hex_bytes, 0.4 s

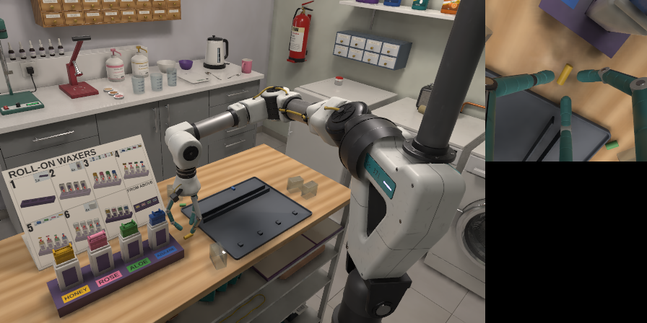R -135 766 897, 0 100 0, -68 0 74, 34, tips 0 -24 200, 20 11 199, -20 11 199. Base. Camera 811, 3 49 87, 100 -6 0

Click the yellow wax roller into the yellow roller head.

80F7F7876800800800CF1800800800800800800800800800800800800
